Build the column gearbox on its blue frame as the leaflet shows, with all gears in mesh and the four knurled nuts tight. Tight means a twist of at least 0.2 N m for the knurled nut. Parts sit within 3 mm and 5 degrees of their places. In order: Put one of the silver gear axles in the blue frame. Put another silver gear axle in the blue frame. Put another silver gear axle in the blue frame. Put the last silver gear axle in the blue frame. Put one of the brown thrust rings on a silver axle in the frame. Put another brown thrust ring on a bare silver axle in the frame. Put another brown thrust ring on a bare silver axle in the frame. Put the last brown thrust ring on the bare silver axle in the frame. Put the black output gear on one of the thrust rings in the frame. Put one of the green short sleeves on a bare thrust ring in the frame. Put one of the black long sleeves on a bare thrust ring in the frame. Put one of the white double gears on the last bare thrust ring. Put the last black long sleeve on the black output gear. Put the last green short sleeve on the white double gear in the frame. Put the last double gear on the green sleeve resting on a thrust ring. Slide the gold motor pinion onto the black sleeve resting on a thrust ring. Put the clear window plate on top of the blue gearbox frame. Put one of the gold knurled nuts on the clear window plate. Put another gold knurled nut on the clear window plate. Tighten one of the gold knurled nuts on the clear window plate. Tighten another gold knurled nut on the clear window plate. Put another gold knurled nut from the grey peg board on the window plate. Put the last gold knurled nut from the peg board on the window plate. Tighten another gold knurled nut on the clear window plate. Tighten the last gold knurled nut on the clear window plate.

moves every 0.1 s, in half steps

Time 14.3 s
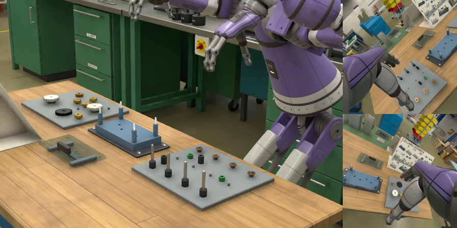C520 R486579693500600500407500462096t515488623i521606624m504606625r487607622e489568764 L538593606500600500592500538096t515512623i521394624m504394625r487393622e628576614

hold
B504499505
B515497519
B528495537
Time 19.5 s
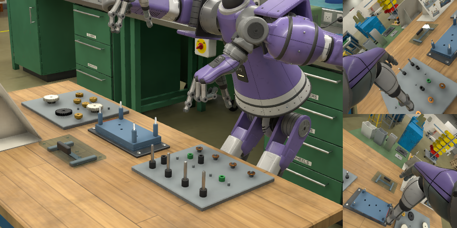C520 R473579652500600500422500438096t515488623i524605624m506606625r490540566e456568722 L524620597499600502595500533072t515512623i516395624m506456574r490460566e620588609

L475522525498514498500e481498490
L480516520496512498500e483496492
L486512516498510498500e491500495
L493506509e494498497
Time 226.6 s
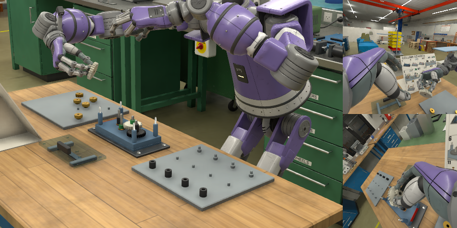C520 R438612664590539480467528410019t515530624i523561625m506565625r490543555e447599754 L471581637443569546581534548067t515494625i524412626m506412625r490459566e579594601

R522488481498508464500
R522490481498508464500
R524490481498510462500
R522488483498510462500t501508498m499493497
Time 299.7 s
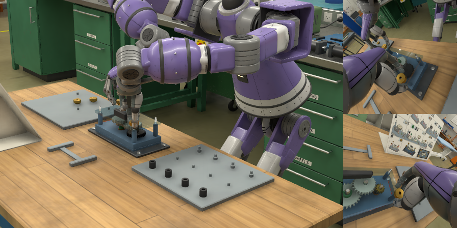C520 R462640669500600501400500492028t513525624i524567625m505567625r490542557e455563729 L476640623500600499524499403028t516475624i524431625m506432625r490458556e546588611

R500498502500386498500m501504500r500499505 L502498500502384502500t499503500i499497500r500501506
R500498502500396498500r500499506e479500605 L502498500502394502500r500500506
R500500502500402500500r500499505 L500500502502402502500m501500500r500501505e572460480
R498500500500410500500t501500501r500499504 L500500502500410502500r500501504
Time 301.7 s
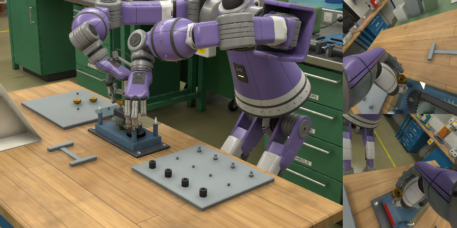C520 R462640670501600499597499478026t515527625i524568625m506567625r490540566e447587744 L476640624500600500505500600028t515474624i523431625m507432625r490460566e542574615

R500502500500486502500t500505500i500496500m500495500 L500502502500488498500t500496500i500503500m500505500
Rt500500499i500496500m500495500 L500500502500496500500t500496500i500503500m500505500
Ri500496500m500495500 Li500503500m500505500
Rt500499500i500501500m500498500 Lt500501500i500503500m500500499
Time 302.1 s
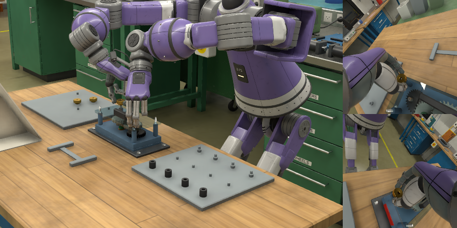C520 R462640670500600499598500481022t515527624i524564625m506563626r490540566e447587743 L476640624500600500501500600022t516472624i523434625m507436626r490460566e541575615

R500500500500502500500t500509499i500498500m500499499r500500499 L500500500500504500500i500503500m500500499
R500500500500522500500t501516496i499496498m500496497r500500497 L500500500500522500500i500504500
R500500500500548500500t501518495i499493498m499493497 L500500500500546500500t500496499i500501500m500503499
R500500502500578500500t501513497i499494498m499494498r500500497e495486569 L500500500500578500500t500488497i499503499m499507498r500500498e559490465
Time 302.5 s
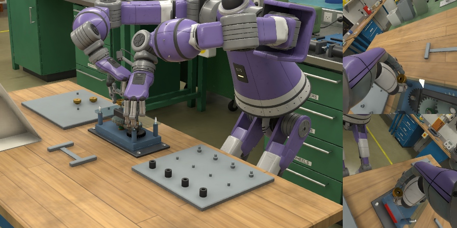C520 R462640670500600500591500458018t514530624i524564625m506562624r490540563e447587747 L475640624500600500525500597022t516472624i524436625m507436625r490460566e544574613

R502500502500600500500t503513496i499493498r500500497 L500500500500602500500t501482495i499506498m499509497r500500497
R502500502500600500500t504515496m500494498e502468576 L502500500500602500500t501482495i499507498m499509497e582498461
R502500500498594500500t504517495i499492498m500493497r500500497e506456558 L502500498500592502500t500483495i499507498m500509497r500500497
R502500500498584500500r500501497 L502498498500582502500r500500497
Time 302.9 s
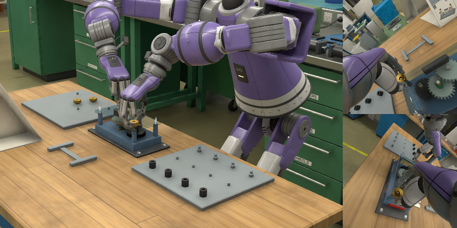C520 R462640670499600501548501412018t513530624i524563625m506561624r490540561e447580762 L476641624501600499578500563018t517469624i523436625m506437625r490460563e560574606

R504500500498580498500 L500498498500580502500i499508498
R504500500500574498500r500501497 L500500498502576500500t499484495r500500497e539496492
R504500500500572500500t505518495r500501498e500500502 L502500498502574500500
R504500500500574502500 L500500498500572502500e516502496
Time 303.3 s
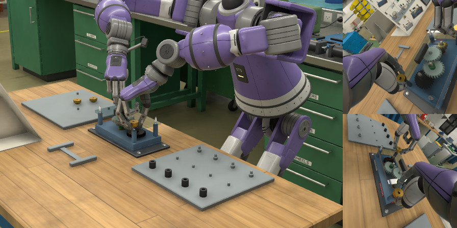C520 R462640670500600501494501400017t512530624i524563625m506561624r490542557e448575765 L476640624501600500599499510018t517470624i523437625m506437625r490459559e569574603

R504500500498574500500 L500498498500572502500m500509496r500499498
R504500498498570500500t507517494i498492497r500501499 L500500498500570500500e494518499
R504500498500576500500 L500500498500574500500
R504500496500582502500 L500500498500580500500t498484495i499507498r500499499
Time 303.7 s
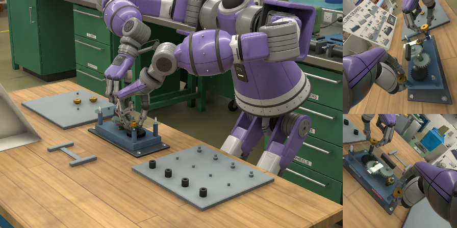C520 R462640670501600500436501423017t514530624i524564625m506561624r490543556e447576759 L476640624500600499588500452018t517470624i524437625m506437625r490458557e569578603

R504500496500588502500 L500500498500588500500
R504500496500598502500e505496395 L500500498500600500500e430534520
R501500494500610500500 L500500498500612500500
R501500494502616500500e527488382 L500500498500618498500
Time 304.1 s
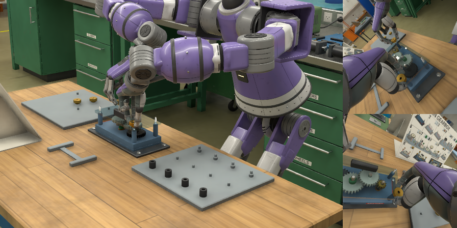C520 R462640670501600500403501477017t514530624i524564625m505561624r490543556e448576740 L476640623499600500540500408018t516470624i524437625m506437625r490458556e555587607

R501500494502614502500e540452391 L500500500500616498500
R501498494502600504500e546438408 L500500500500600498500
R499498494500576502500t505514496i499493498m500495498e537458438 L500500500498576498500t498487496i499506498m500507497r500499499
R500498496500550502500t502505499i499497499m500498499e526476461 L500500502498552498500t499495499i500502499m500503499
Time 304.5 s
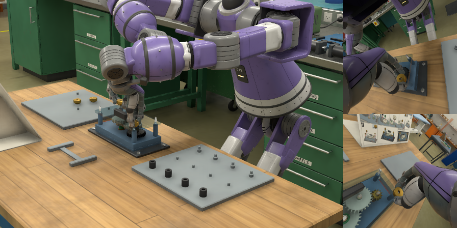C520 R463640670501600500414500550018t514531624i524564625m505562624r490543556e456567722 L476640624498600501466501406018t516470624i524437625m506437625r490457556e534588619

R500498496500528500500t500499500i500501500m500500499e518480478 L500500500498528498500t500501500i500499500m500499500r500501500
R498498496500492500500t500499500m500501500e511474495 L500500500498492496500t500501500i500498500r500501501
R498498496500458500500t500498500i500501500m500501500e502472516 L500500500498458496500t500501500i500498500m500498500
R500500496500422500500t501498500i500502500m500502500e484488542 L502500498498424498500t500502500i500498500m500498500
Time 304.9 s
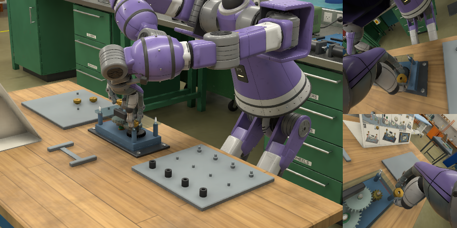C520 R462640670500600500407500538022t513528624i524566625m505564625r490543556e458562721 L475640624500600500479500402023t516472624i524434625m506435625r490458557e534588620

R500500498500396500500t501496500i500504500m500503500 L504500498498398500500t500505500i500495500m500494500r500500501
R500498500500384500500i500502500m500503500 L504498500500384500500r500501505e623488430
R500498502500384500500 L502500502502382502500t499503500r500502506
R500500502500390500500i500501500m501503500r500498504e477502605 L502500500502388502500r500502506e601472463
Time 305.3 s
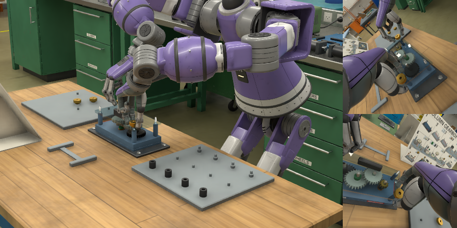C520 R463640670500600501410501456028t514525624i524568625m505567625r490543556e452561739 L476641623500600499559499419032t516476624i524430625m506430625r490459562e557586606

R500500502500396500500t501499500r500499505 L500498500502396502500r500501505
R498500502500406500500r500499505e491510587 L502498502502404502500e553442492
R498500502498420500500m500501500r500499506 L502500502500420502500
R498500500498432498500i500501500r500499505e501500548 L502500500500432502500
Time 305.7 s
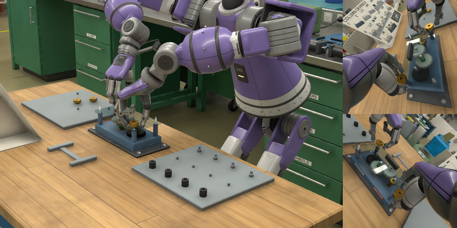C520 R463640670499600500456500410031t515524624i524570625m506570625r490541563e450563757 L476640623500600499596499472032t515477624i524429625m506430625r490460566e569575603

R496500500500436498500r500499504 L500500502500436500500e501460508
R496500500500438498500t500499501 L500500502500438500500e498492502
R498500500500440498500r500500501e503496510 L500500502500438500500e494514497
R498498498500442500500e493526509 L500500498500440502500
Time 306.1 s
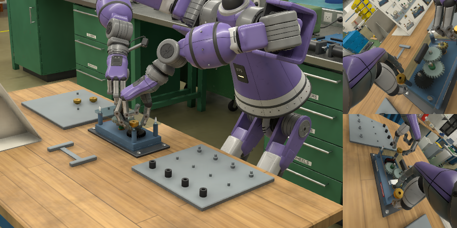C520 R463640670500600500501500400032t515523625i524570625m506570625r490540566e451561761 L476640624500600499598500518032t515477624i524429625m506430625r490460566e569572604

R498500498500442500500e483560514 L498500498500440502500
R498502500500434500500e479588510 L498500500500434500500
R500502500500426500500 L498500502500426500500
R500500500500420500500e487584477 L498500500500422500500
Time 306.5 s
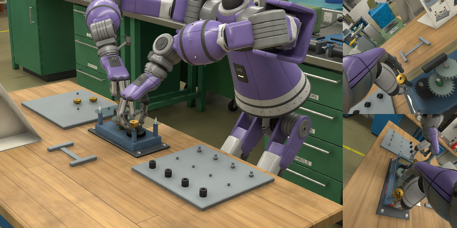C520 R462640670499600500542501409032t515523625i524570625m506570625r490540566e448576762 L476640624500600500582500558032t515477624i524429625m506430625r490460566e562571606

R500500500500406500500 L500502500502408498500
R498502502500396500500 L500502500500396498500e414498540
R500500498500406498500 L498502502500404498500
R502500498500424500500t500504500i500499501m500498501 L500500502500424498500t500497500i500502500m500503500
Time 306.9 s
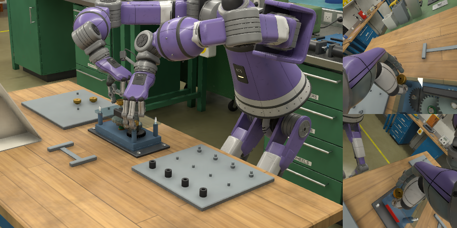C520 R462640670501600499593499463032t515523625i524571625m506570625r490540566e446587749 L475640624500600500520500598032t515477624i524430625m506430625r490460566e546572613

R502498498500452502500t500506500i500496501m500496501e505498453 L502500502500452498500t500495500i500504500m500505500
R500500500500472502500t500506499i500496500 L502500502500472498500t500495500i500504500m500505500
R498500500500488500500t500506500i500493500m500494500 L500500500500488500500t500496500i500504500m500505500
R500502500502496500500t500500499i500493500m500494500 Lt500496500i500504500m500505500
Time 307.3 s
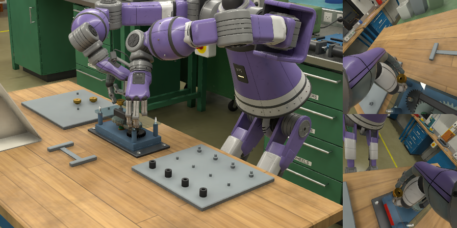C520 R462640670501600499598499481022t515528625i524565626m506565626r490540566e447587743 L476640624500600500501500600023t515472625i524434625m506435625r490460566e541573616

Rm500494500 L500500500t500501500i500504500m500505500
Rt500502499i500498499m500499499 Lt500501500i500505500m500500499
R500500500500504500500t501511498i499497498m500498498r500500499 L500502500500504498500t500498499i499500500m500502499
R498500500500524500500t501519496i499494498m500495497r500500497 L500502500500524498500t500489498i499502499m500504498r500500499
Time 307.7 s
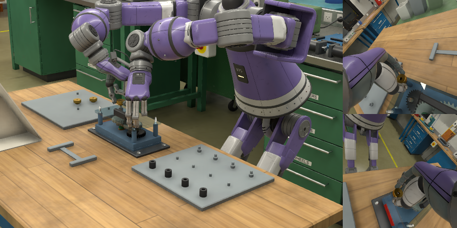C520 R462640670500600500598500478019t515528624i524563625m506562625r490541565e447587743 L476640624501600500505500600021t515472624i524436626m506436625r490460566e541573616

R500500500500550502500t502521494i499491497m500492497 L500500500500550500500t501484496i499506498m500508498r500500497e536488480
R502500500500580502500t502519494m500492497r500500497 L500500500500580502500
R502500500498602500500i498490497m500491497r500500497e499478587 L500500500500602500500t501487496r500500497e582492461
R502500500498602500500e503466578 L502500500500602500500t501486496i499506498m499508497r500500497
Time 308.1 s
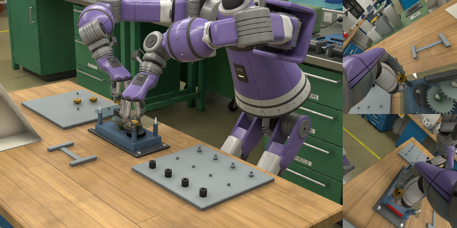C520 R462640670499600500574501432017t514530624i524562625m506562625r490541562e446585756 L476640624501600500554500584019t515471624i524437625m507437626r490460563e553571610

R502500500498592498500r500500497e506460558 L502500500500590502500t501484496i498507498
R500500500498586498500 L500500500502584502500t501482495i498509497m499510496r500500497
R500500500500578500500t504519494m499492497r500501497 L500500500502578500500r500499497e549506485
R502502500500574500500e505480506 L502500500502574500500e535494492
